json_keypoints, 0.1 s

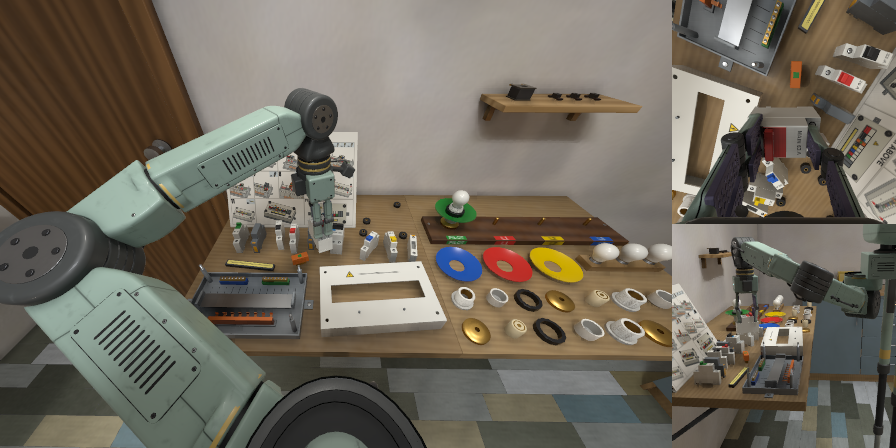R 644 42 156, 1 0 -100, 92 39 1, 44. Base. Head 0 42. Camera 240 0 516, 74 0 -67, 0 -100 0
{"arm": {"points": [642.5, 42.3, 276.0, 614.1, 29.4, 155.7, 673.4, 54.7, 156.3]}, "base": [0.0, 0.0, 0.000], "head": [0.001, 0.734]}

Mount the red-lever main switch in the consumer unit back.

{"arm": {"points": [620.9, 87.1, 275.3, 594.9, 78.5, 155.2, 647.0, 95.8, 155.3]}, "base": [-0.1, -0.1, 0.000]}
